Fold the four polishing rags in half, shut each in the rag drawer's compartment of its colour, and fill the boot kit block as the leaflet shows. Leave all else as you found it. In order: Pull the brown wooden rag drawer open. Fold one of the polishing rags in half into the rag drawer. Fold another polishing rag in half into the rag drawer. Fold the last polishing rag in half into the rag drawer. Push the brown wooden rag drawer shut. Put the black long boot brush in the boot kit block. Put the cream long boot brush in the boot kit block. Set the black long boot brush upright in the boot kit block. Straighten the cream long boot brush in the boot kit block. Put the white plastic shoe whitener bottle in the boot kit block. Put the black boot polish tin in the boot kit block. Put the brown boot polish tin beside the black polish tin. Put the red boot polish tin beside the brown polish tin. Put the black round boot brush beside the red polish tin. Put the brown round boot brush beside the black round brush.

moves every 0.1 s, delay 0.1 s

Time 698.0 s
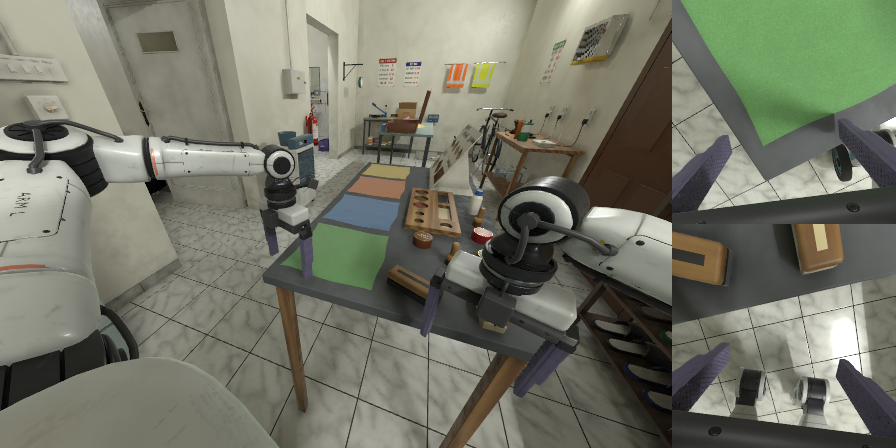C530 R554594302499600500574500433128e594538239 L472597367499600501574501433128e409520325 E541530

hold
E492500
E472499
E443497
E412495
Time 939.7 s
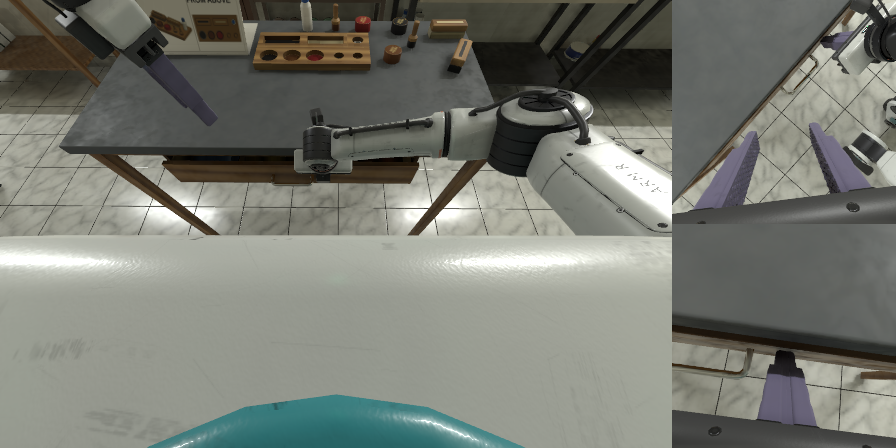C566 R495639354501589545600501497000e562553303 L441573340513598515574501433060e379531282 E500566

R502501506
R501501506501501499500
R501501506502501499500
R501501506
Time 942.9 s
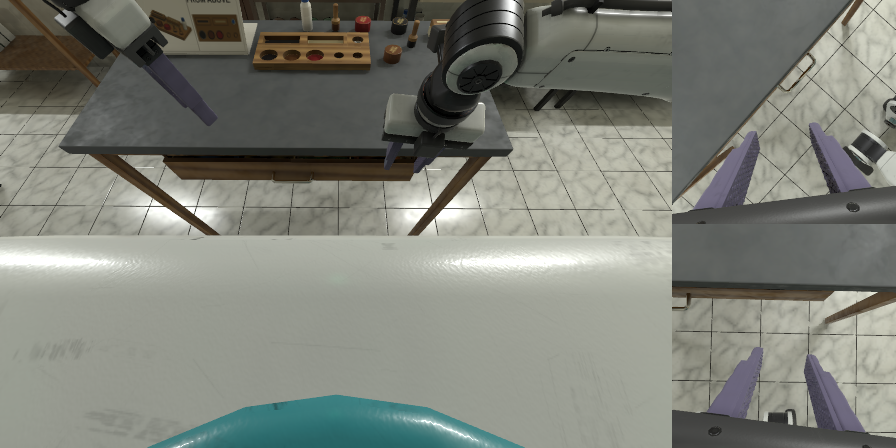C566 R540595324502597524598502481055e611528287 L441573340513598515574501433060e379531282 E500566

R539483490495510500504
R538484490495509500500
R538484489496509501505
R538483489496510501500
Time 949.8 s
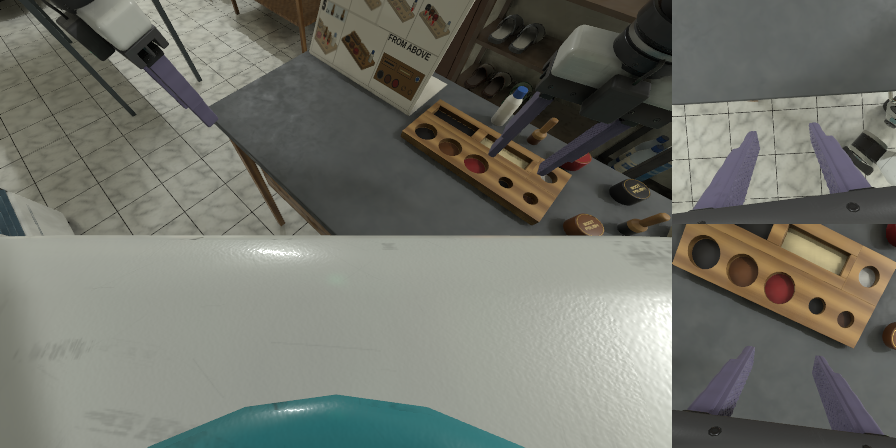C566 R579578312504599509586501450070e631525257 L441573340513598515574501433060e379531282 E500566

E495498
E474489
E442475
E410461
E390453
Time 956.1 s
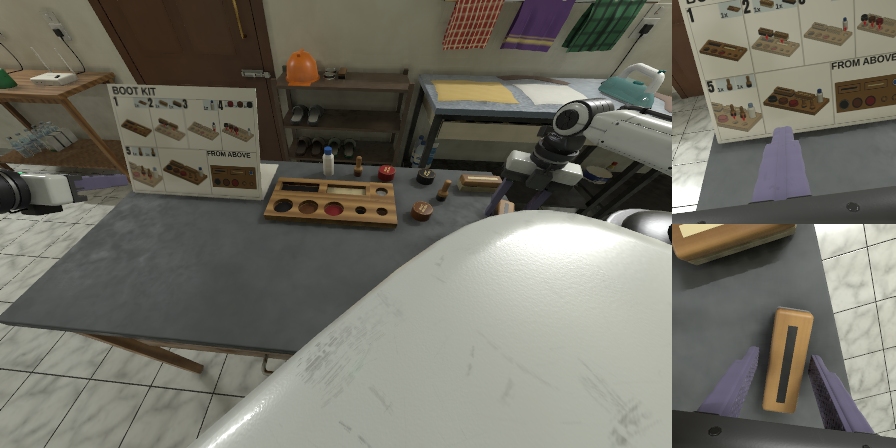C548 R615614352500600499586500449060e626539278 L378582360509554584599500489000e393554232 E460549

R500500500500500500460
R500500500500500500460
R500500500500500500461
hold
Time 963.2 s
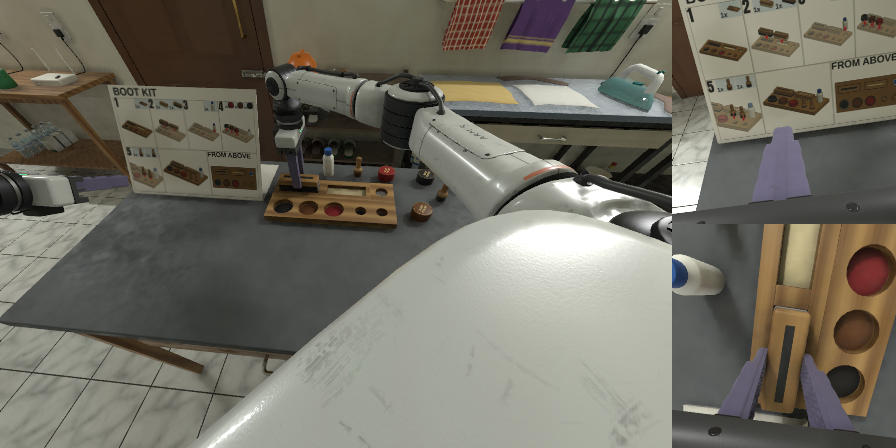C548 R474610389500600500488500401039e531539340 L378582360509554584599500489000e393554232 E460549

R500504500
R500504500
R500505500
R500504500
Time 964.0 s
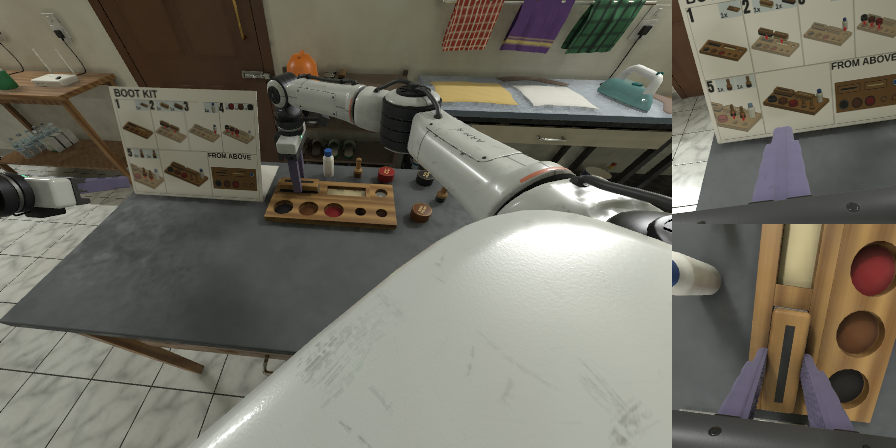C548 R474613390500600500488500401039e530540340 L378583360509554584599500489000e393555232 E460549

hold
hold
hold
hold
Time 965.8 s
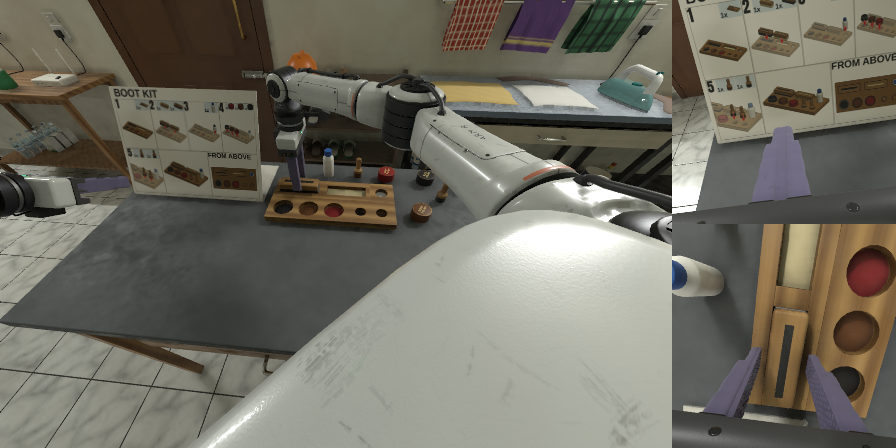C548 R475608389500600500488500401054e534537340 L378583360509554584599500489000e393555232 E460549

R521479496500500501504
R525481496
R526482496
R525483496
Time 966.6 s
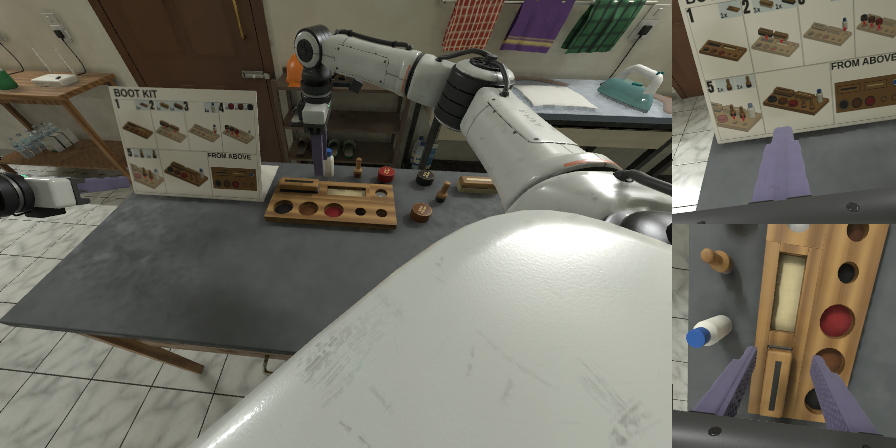C548 R493592386499600501488501401064e555532342 L378583360509554584599500489000e393555232 E460549

hold
hold
hold
R503500500
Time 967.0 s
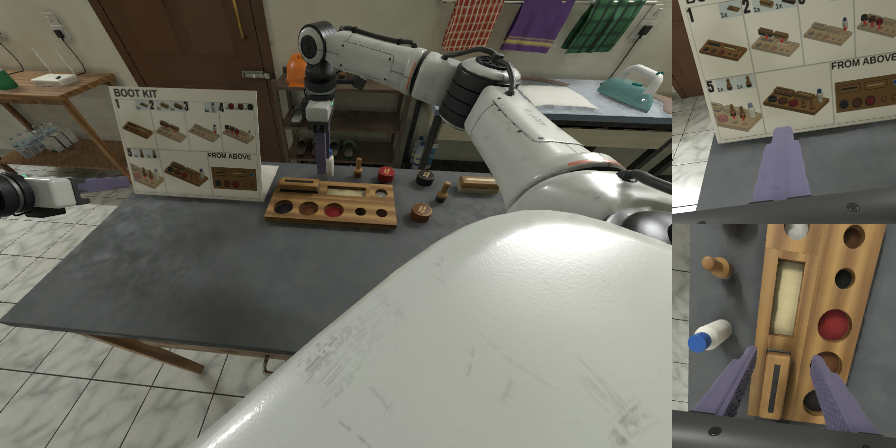C548 R494592386499600500488500401064e555532342 L378583360509554584599500489000e393555232 E460549

R507500500
R513500500e514497498
R519501500
R526500501
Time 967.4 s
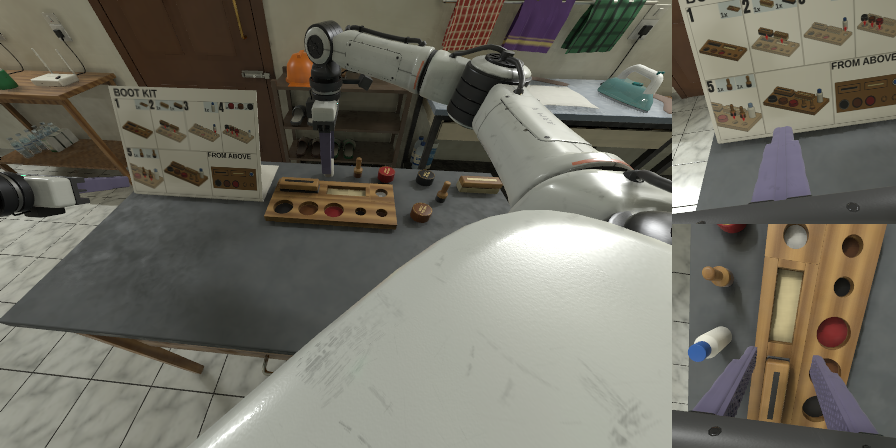C548 R500592386499600500488500401064e560531341 L378583360509554584599500489000e393555232 E460549

R532499501
R538500501
R541501502
R542501502
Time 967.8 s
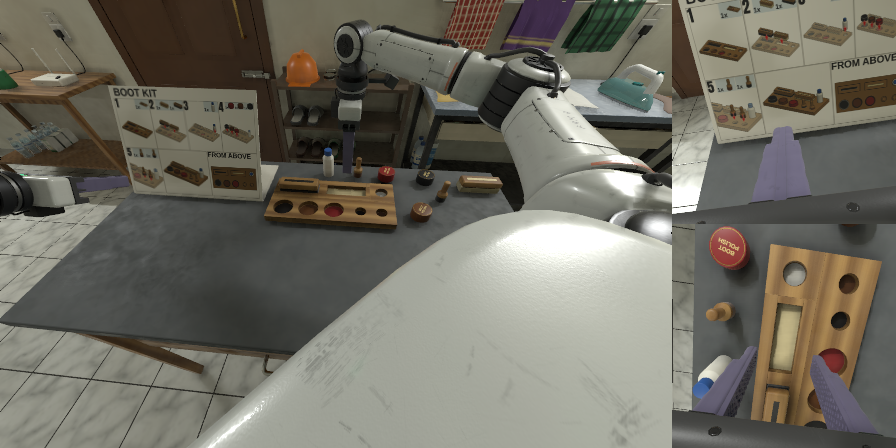C548 R516592386499600501488500401064e574532338 L378583360509554584599500489000e393555232 E460549

R542500502
R543500502
R542500502
R542499501
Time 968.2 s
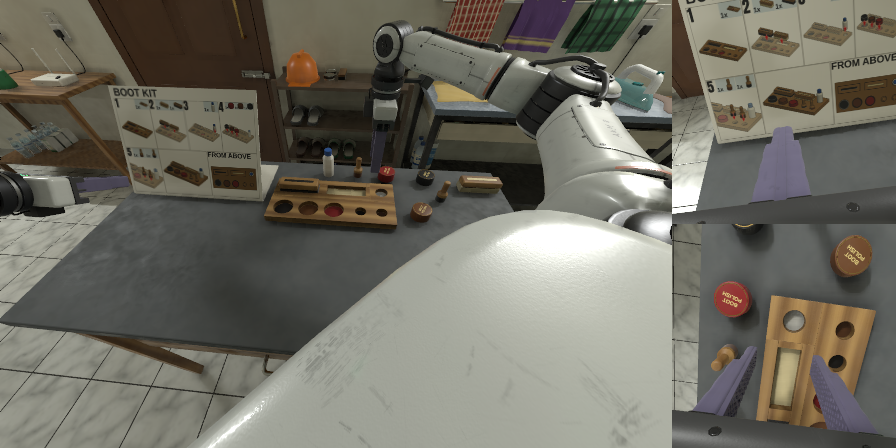C548 R534592386499600500489500401064e587534332 L378583360509554584599500489000e393555232 E460549

R543499501
R543499501
R542499501
R542500502
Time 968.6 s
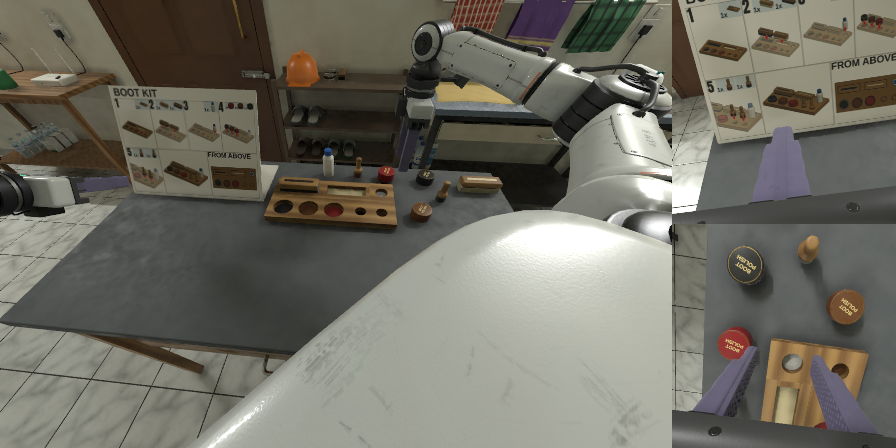C548 R553591386499600500489500401064e597534326 L378583360509554584599500489000e393555232 E460549

R543502502500500499503
R543504502
R542504502500500500500
R542504502
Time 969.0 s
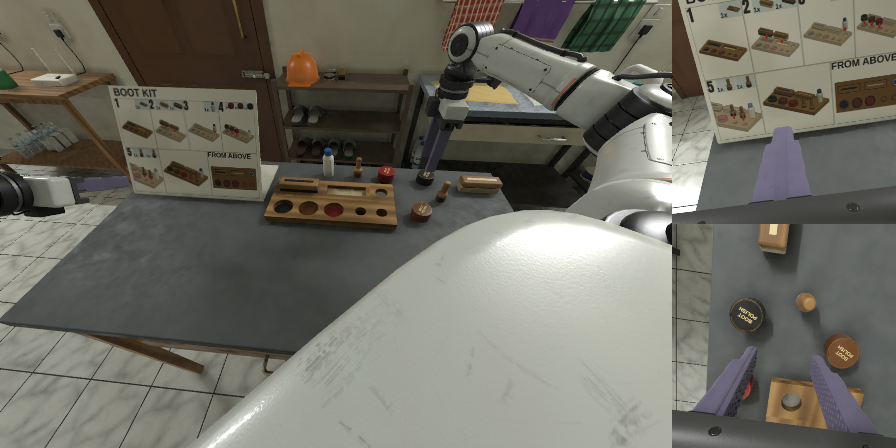C548 R572592387499600500489500401064e604535319 L378583360509554584599500489000e393555232 E460549

R542505503500499500503
R541506504500499499495
R541507504500500499494
R542507504500500500500
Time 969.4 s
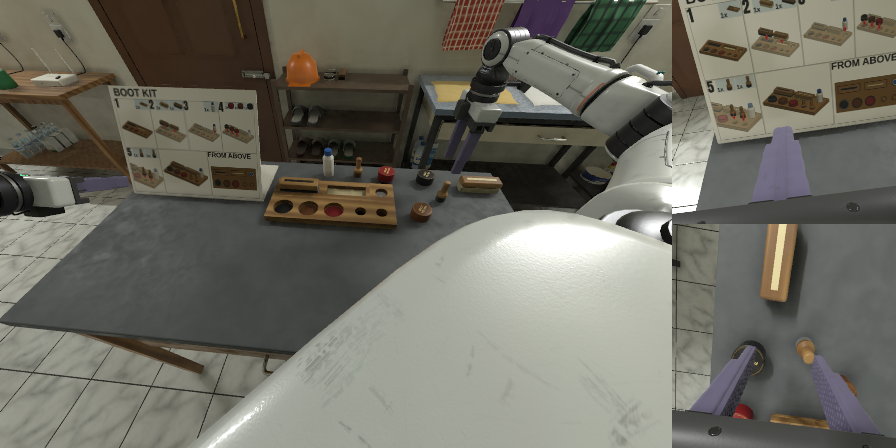C548 R591595388499600500490500401067e608535315 L378583360509554584599500489000e393555232 E460549

R541507503500499500504
R537506503
R533505502
R527504502
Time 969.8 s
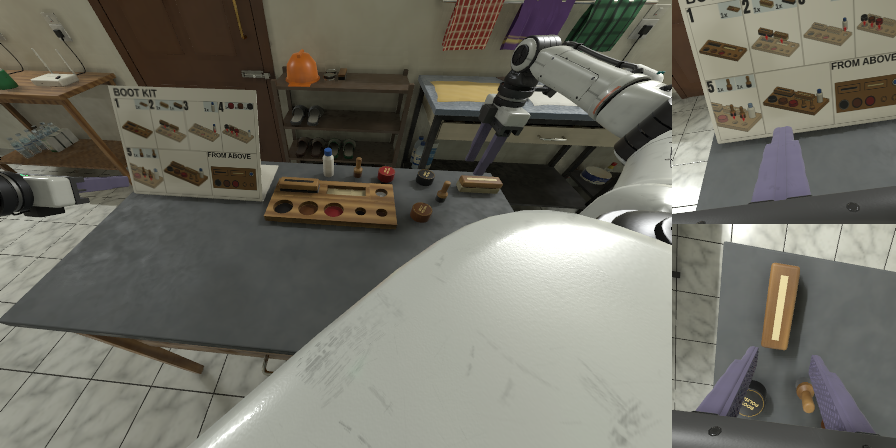C548 R607598389499600500491500400061e609535314 L378583360509554584599500489000e393555232 E460549

R522504502
R515503502501499499503
R509502501
R505501500
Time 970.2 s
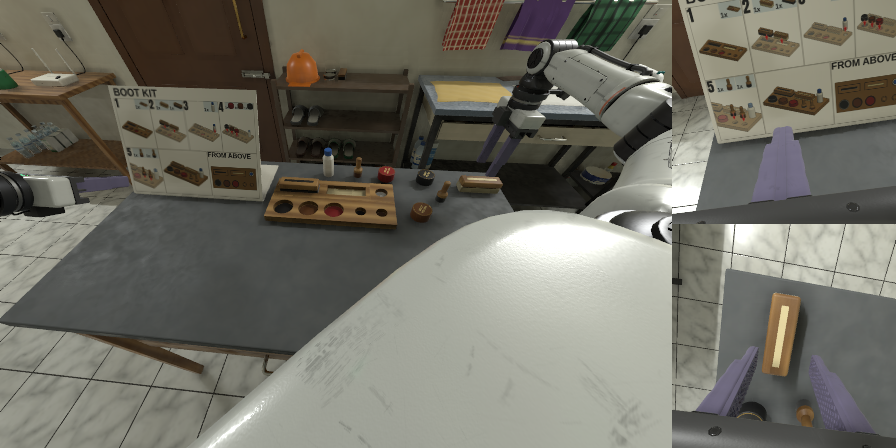C548 R614599389499600501491500400064e609536314 L378583360509554584599500489000e393555232 E460549

R502500500500501500496
hold
hold
R499500500500500500506
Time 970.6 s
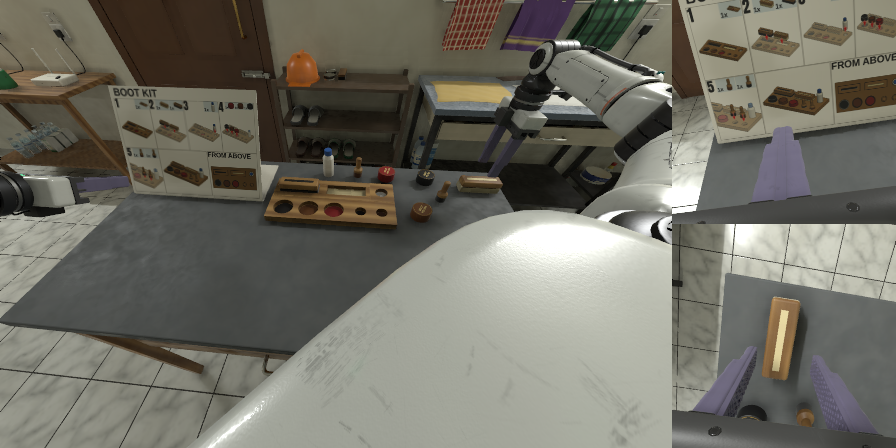C548 R615599389499600500491500400060e609536314 L378583360509554584599500489000e393555232 E460549

hold
R500500500
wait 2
R502505501500500500503
R503510502500500500496
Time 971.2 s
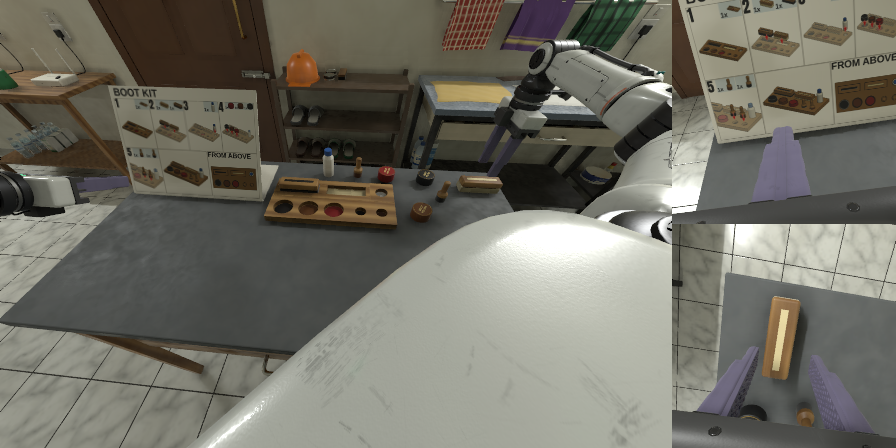C548 R615599389499600501491500400064e609536314 L378583360509554584599500489000e393555232 E460549

R504516503
R505521503499500499500
R505524502
R503523501
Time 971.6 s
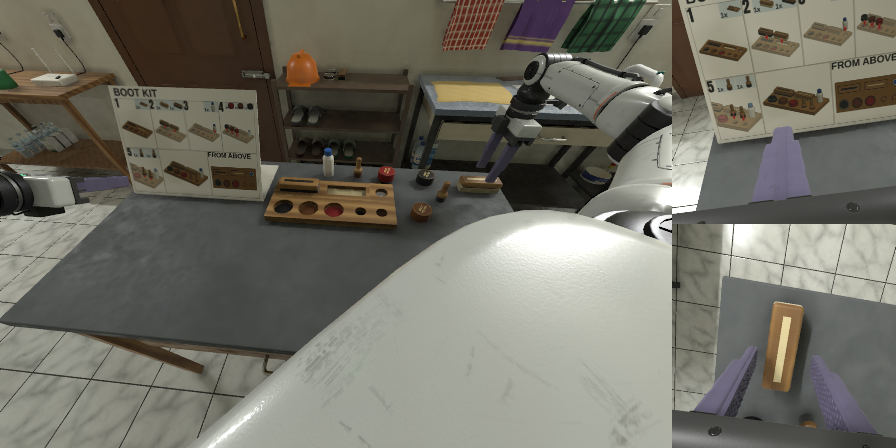C548 R617607390500600499491499400056e607536316 L378583360509554584599500489000e393555232 E460549

R502518501
R500512500
R500506500
hold
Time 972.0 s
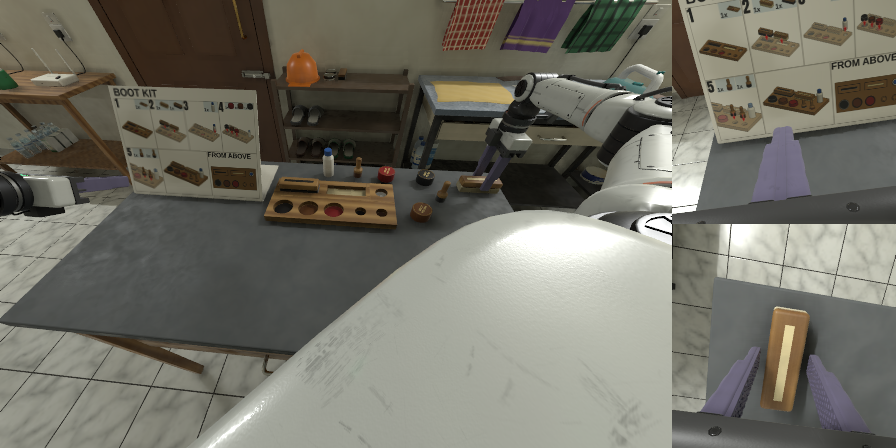C548 R618614390500600499491499400056e607537317 L378583360509554584599500489000e393555232 E460549

R500500500
hold
R500500500500500500460
R500500500500500500460
R500500500500500500460
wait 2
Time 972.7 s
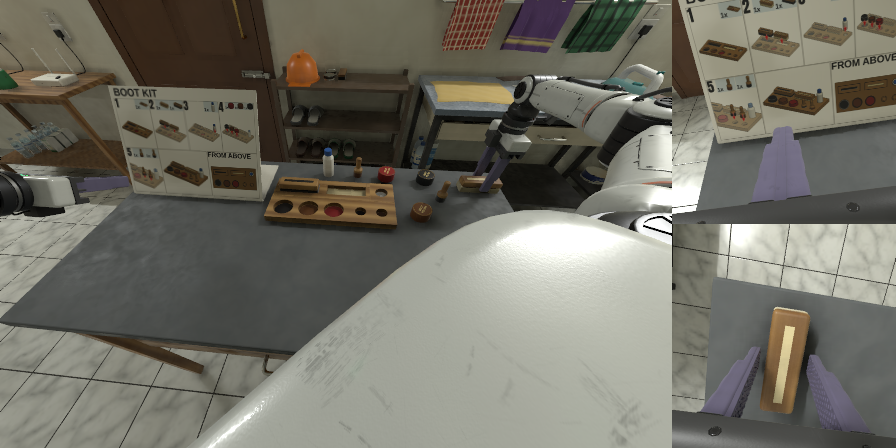C548 R618614390500600499491499400051e607537317 L378583360509554584599500489000e393555232 E460549

R500500500500500500460
hold
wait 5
R499497500
R499493500
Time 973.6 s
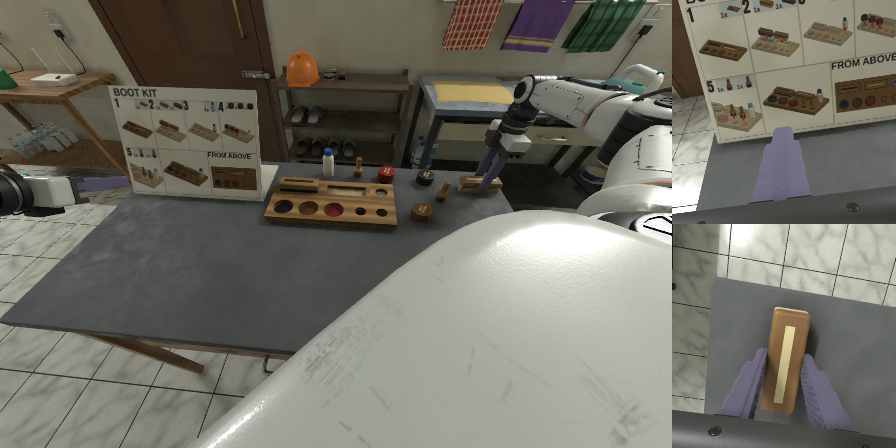C548 R617614390500600499491499400039e607537317 L378583360509554584599500489000e393555232 E460549

R499487499
R498482499
R495478499500501501500
R490475499
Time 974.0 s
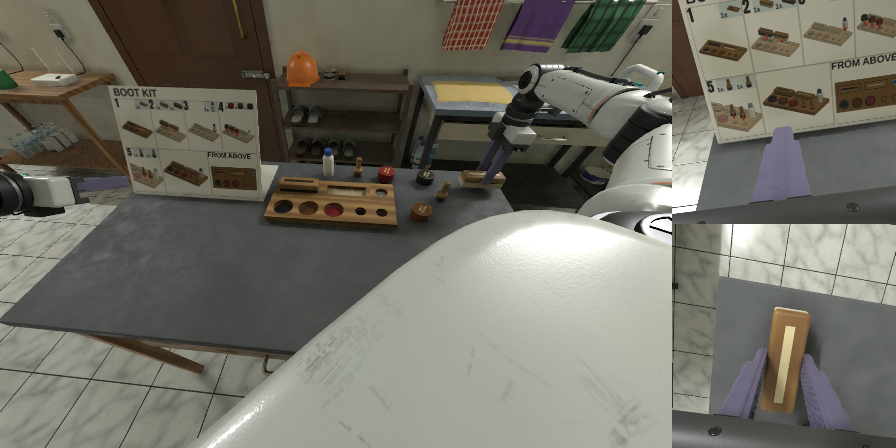C548 R616607390499600500490500400039e608536316 L378583360509554584599500489000e393555232 E460549

R485473498
R480473497
R474478497500500500500
R469484497
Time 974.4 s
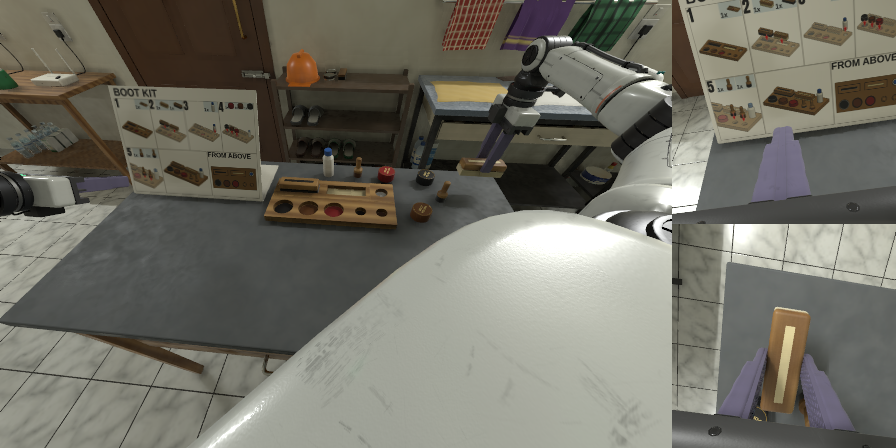C548 R608595389499600500490500401039e609535315 L378583360509554584599500489000e393555232 E460549

R465489496
R462491496
R461494497
R461497498
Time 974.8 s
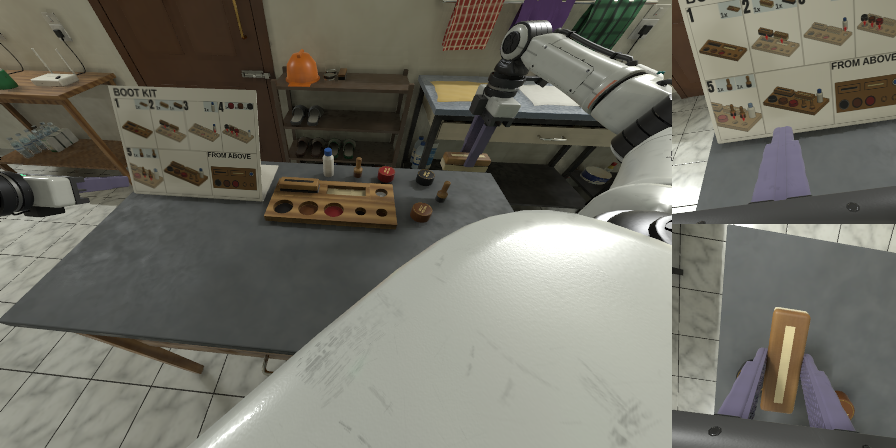C548 R591591388500600500490500401039e608535316 L378583360509554584599500489000e393555232 E460549

R461499497
R460500497
R460501497
R460501498500501500500
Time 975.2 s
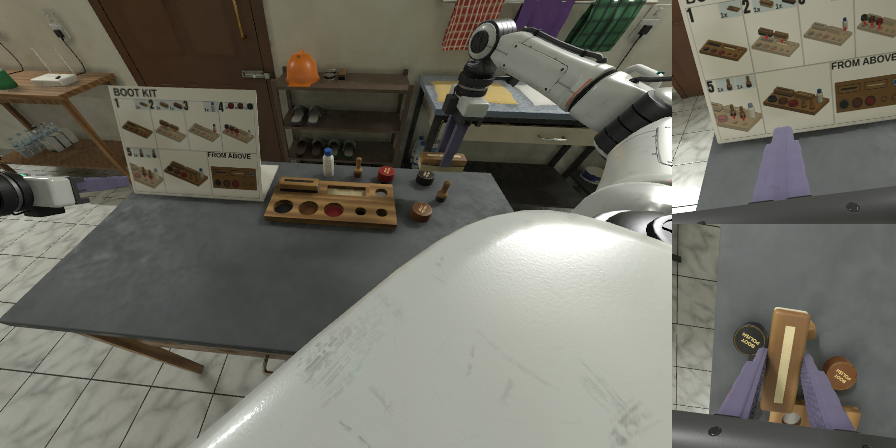C548 R574591387500600500490500401039e604535320 L378583360509554584599500489000e393555232 E460549

R460500498
R460500497
R461501497e486498511 Le500500499
R461501497
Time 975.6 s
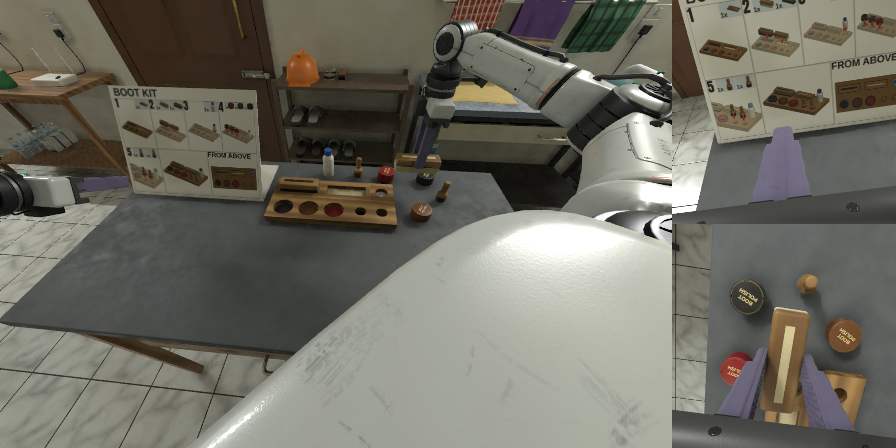C548 R556592387500600500489500401039e598536325 L378583360509554584599500489000e393555232 E460549

R460500497
R459501497
R460501497
R460502497
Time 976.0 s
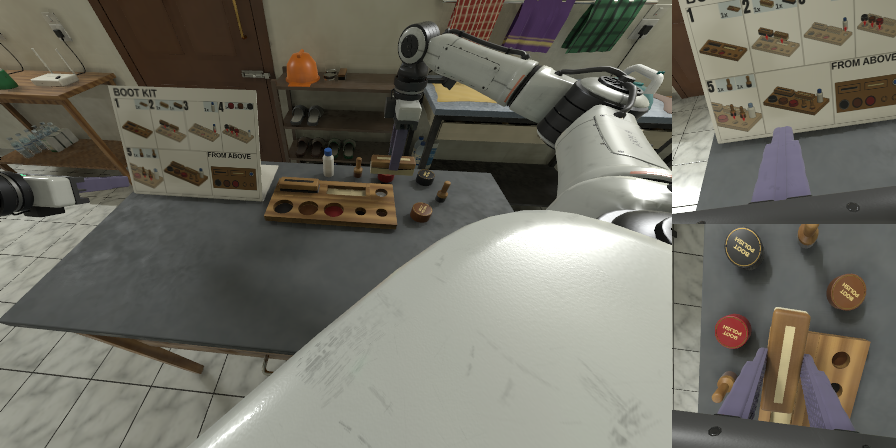C548 R538592386500600500489500401039e589536331 L378583360509554584599500489000e393554232 E460549

R461503497
R462505498
R465509499
R468512500e479500508
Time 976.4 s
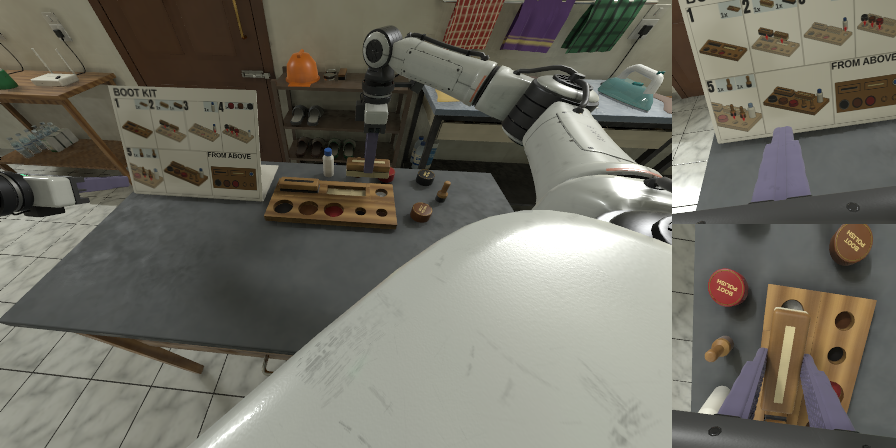C548 R521595385500600500489500401039e578537337 L378583360509554584599500489000e393554232 E460549

R473514500
R478515500
R485515500
R491513500
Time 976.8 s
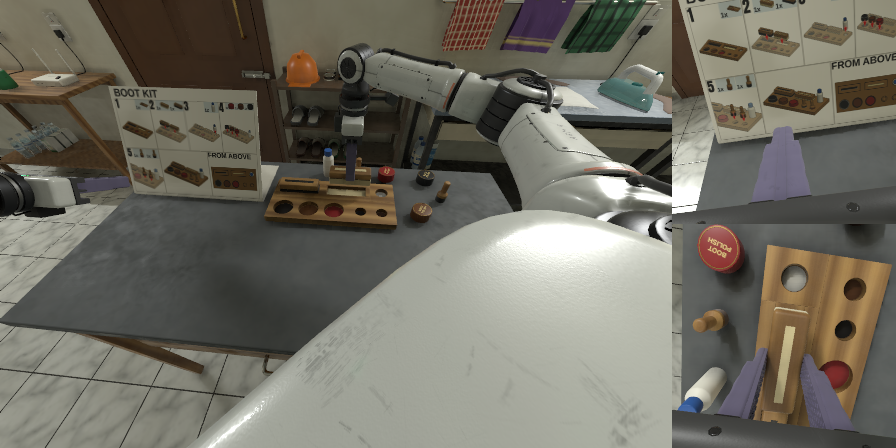C548 R512602385500600500489500401039e571538339 L378583360509554584599500489000e393555232 E460549

R496510500
R499507500
R500504500
hold
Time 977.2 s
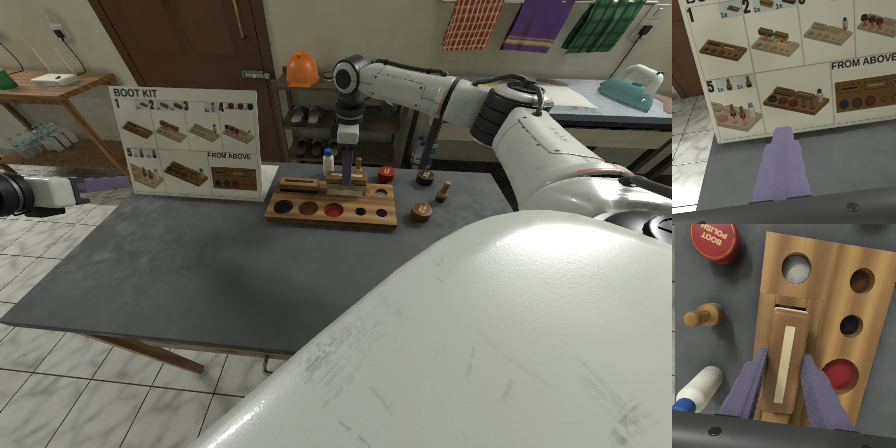C548 R511605385500600500489500401039e570540339 L378583360509554584599500489000e393555232 E460549

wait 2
R500501500
R500503499
R501504499
R501504500
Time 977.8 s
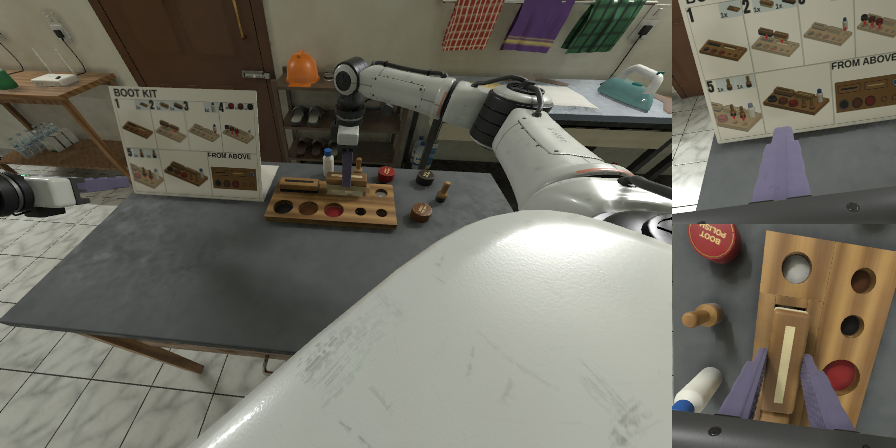C548 R511606385500600500489500401039e570540339 L378583360509554584599500489000e393555232 E460549

R501504500
R500504500
R500504500
R500504500
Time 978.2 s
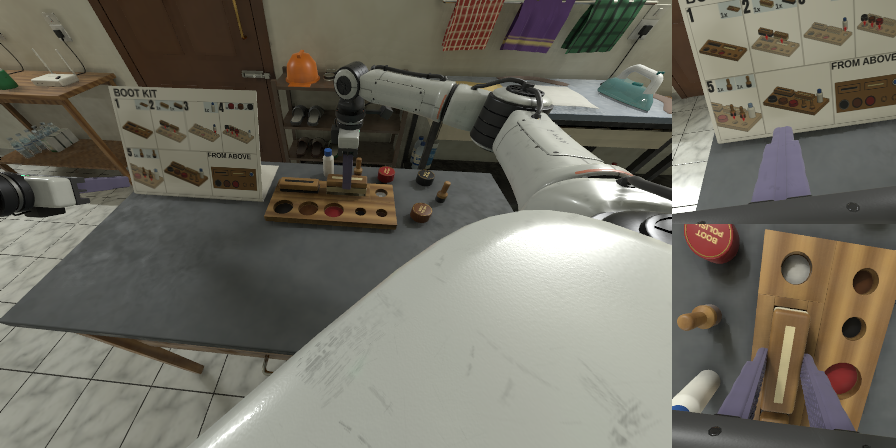C548 R511608385500600500489500401039e571541339 L378583360509554584599500489000e393555232 E460549

R500503500
R499503500
R499504500
R500505500
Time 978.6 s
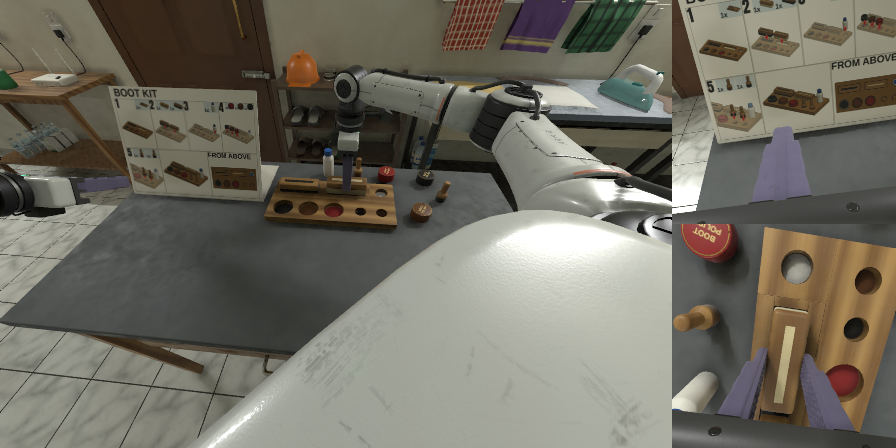C548 R511610385500600500489500401039e570541339 L378583360509554584599500489000e393555232 E460549

R501504500
R501503500
R500504500
R500504500
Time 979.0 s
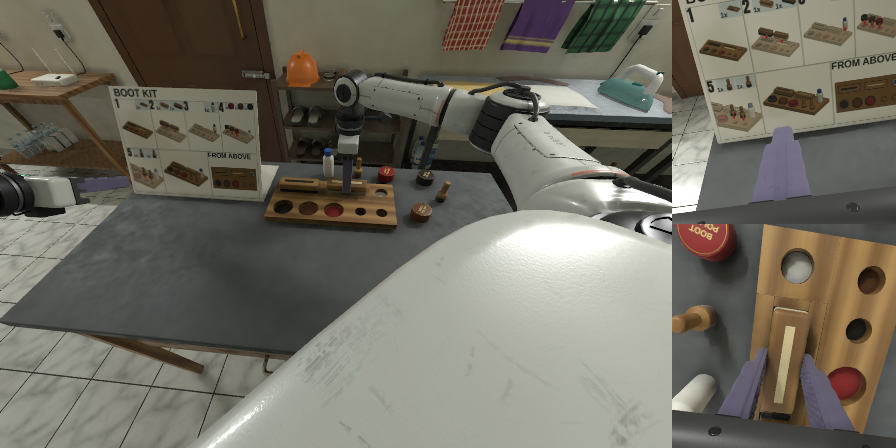C548 R511612385499600500489500401039e570542339 L378583360509554584599500489000e393555232 E460549

R500504500
R500504500
R500504500
R500506500
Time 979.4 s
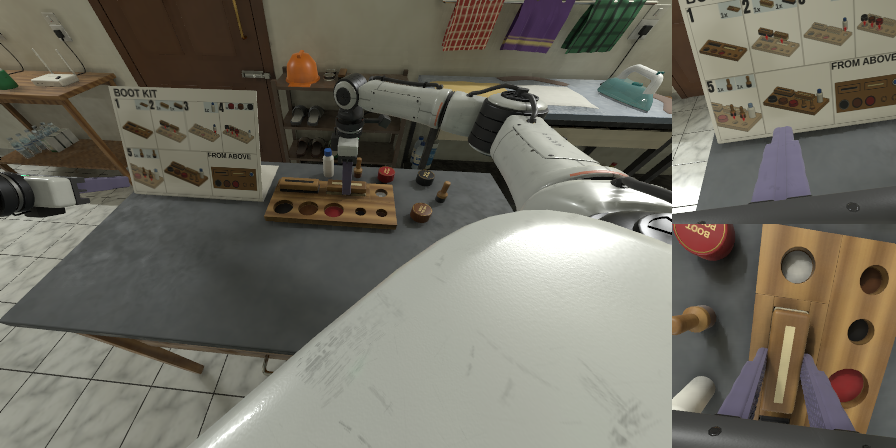C548 R511613385500600500489500401039e570542339 L378583360509554584599500489000e393555232 E460549

R500500500
hold
hold
hold
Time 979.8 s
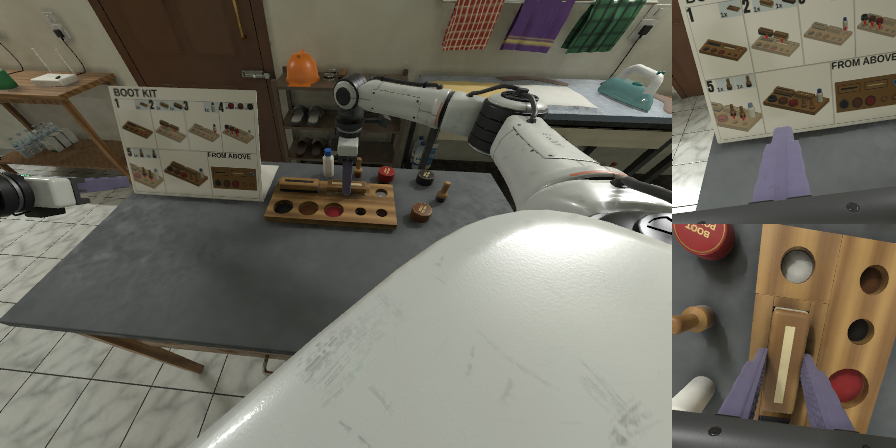C548 R511613385500600500489500401039e570543339 L378583360509554584599500489000e393555232 E460549

hold
hold
R500500500500500500515
hold
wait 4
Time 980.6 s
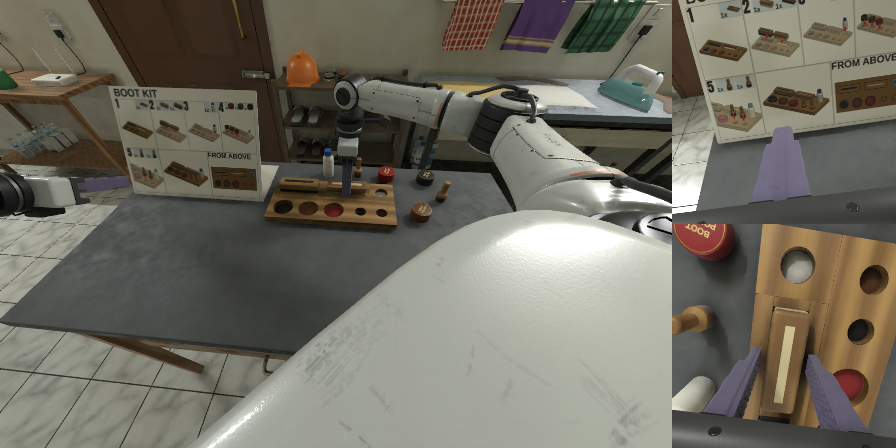C548 R511613385500600500489500401054e570542339 L378583360509554584599500489000e393555232 E460549

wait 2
R500500500500499500500
R500500500500497500500
R500499500500495500500
R500498500500493500500
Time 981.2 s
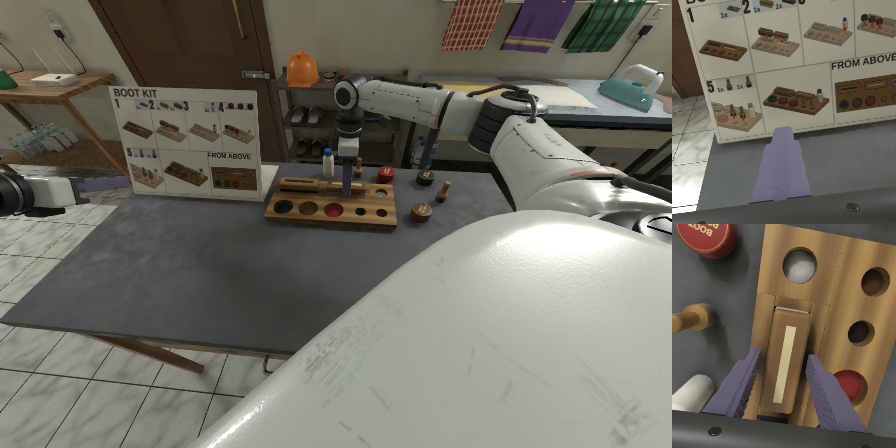C548 R511613385500600500493500400054e570542339 L378583360509554584599500489000e393555232 E460549

R500497500500491500500
R500497500500488500500
R500497500500486501500
R500497500500485500500
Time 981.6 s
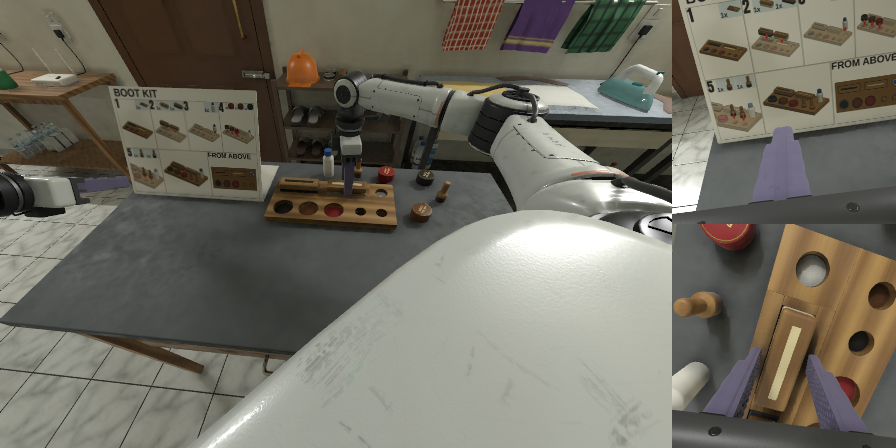C548 R511611385499600500511500401054e571542339 L378583360509554584599500489000e393555232 E460549

R501497500500485500500
R500497500501485500500
R500497500501485500500
R500496500500485500500
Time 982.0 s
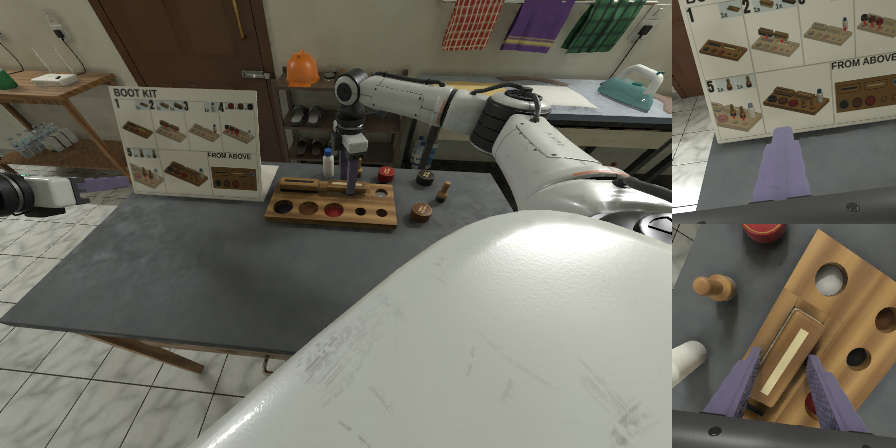C548 R511610385499600501533501406055e571542339 L378583360509554584599500489000e393555232 E460549

R500496500499485500500
R500496500500484500500
R500495499501483500500
R500495499500483500496
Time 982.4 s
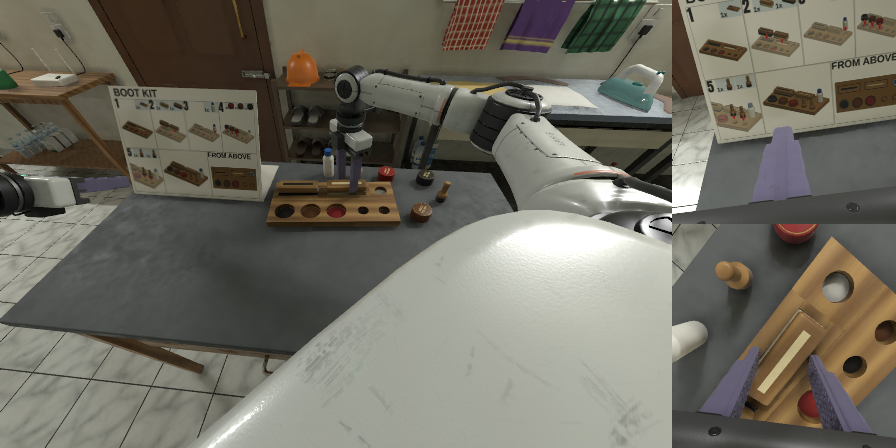C548 R511609385499600501553501415058e571542339 L378583360509554584599500489000e393555232 E460549

R500494500500483500500
R500495500500482500500e501494500
R500495499500481500500
R501495499500482500500
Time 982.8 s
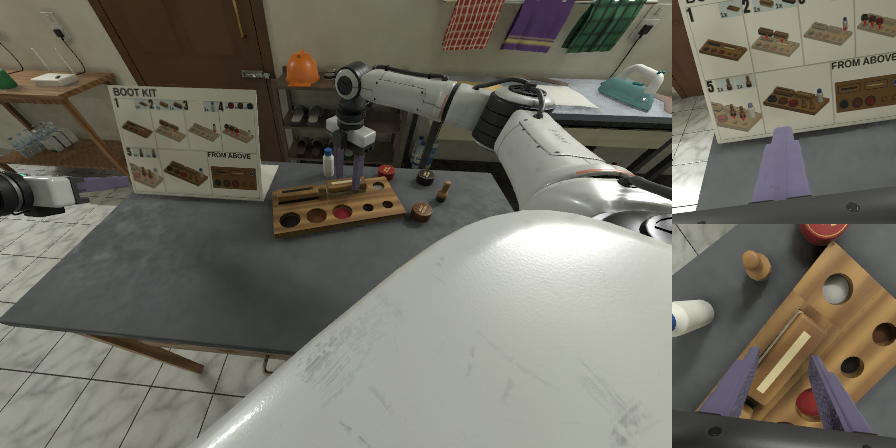C548 R511607385499600500571501430059e571540339 L378583360509554584599500489000e393554232 E460549

R501495500500482500500
R501495500501482500500
R500495499500482499500
R501496499500484499500
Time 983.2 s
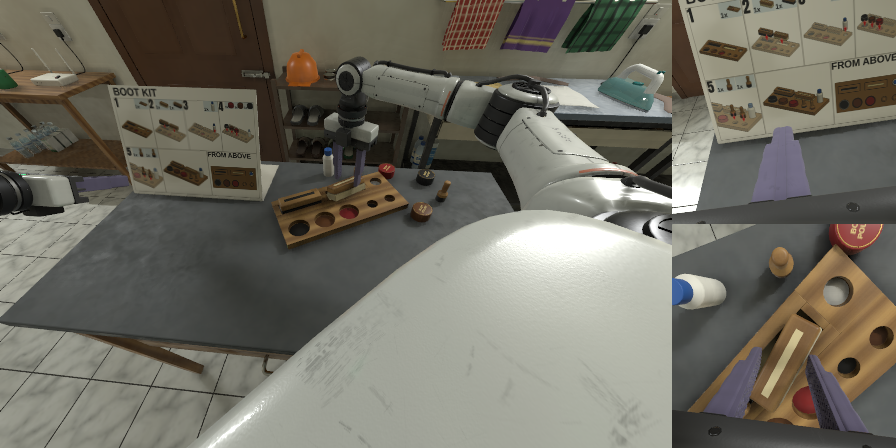C548 R511605385499600500587501450054e571539339 L378582360509554584599500489000e393554232 E460549

R500498500500484500500
R500497500500484500500
R500497500500485500500
R499496500500485500504
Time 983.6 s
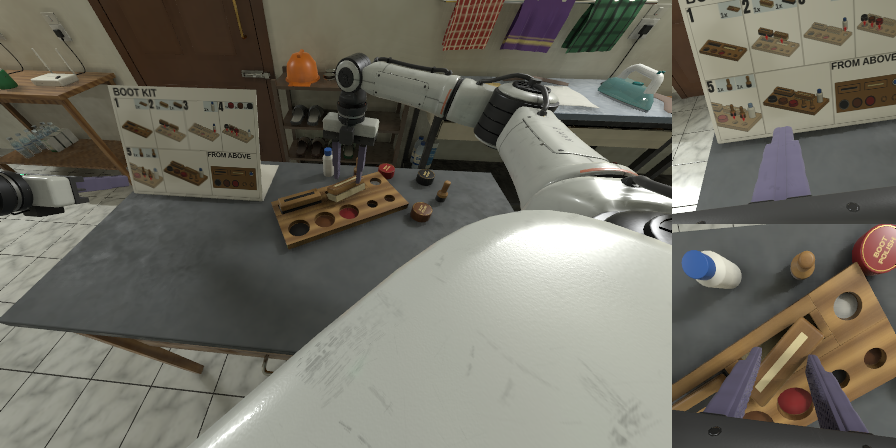C548 R511603385499600500596501473054e572539339 L378583360509554584599500489000e393554232 E460549

R498495499501485500500
R497494499501485501500
R497493499501485501500
R496492498501485501500
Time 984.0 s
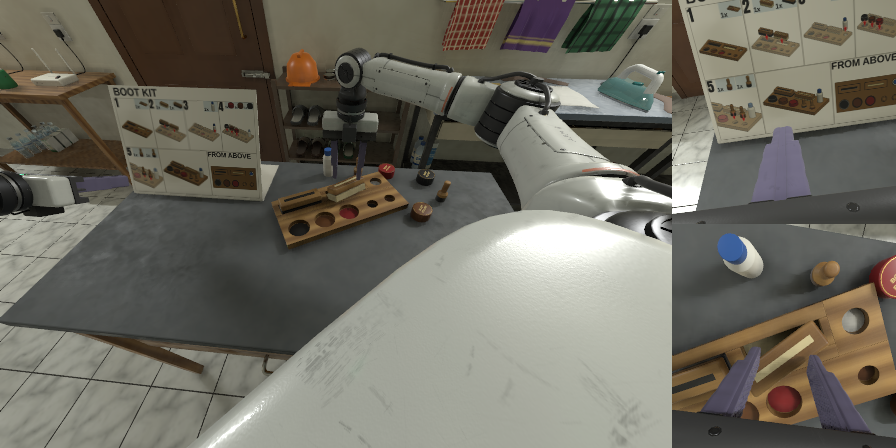C548 R510601384498600501600502496058e572539339 L378583360509554584599500489000e393554232 E460549

R495492497501485501500
R494491497502485501500
R494491498502485501500e501494500
R494491498501485501500
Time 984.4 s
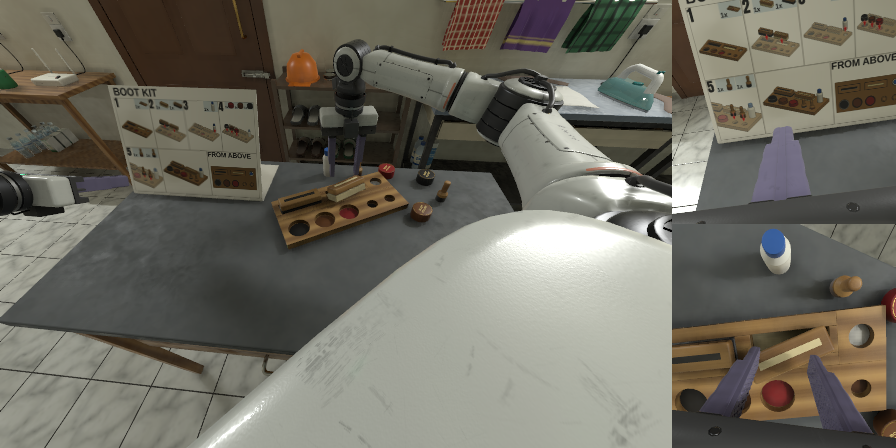C548 R508597383496600503598504519058e572537339 L378583360509554584599500489000e393554232 E460549

R494491497501485501504
R494492496502485502500
R494493496502485502500
R493494497501485501500
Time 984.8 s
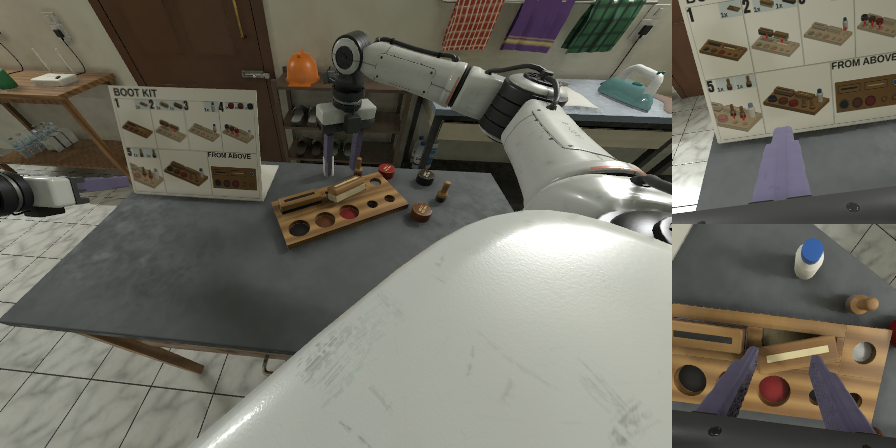C548 R505594382493600504591505542062e573536339 L378583360509554584599500489000e393555232 E460549

R492496496501485501500
R491498496501485501500
R492499495502485501500
R491500495502485502503
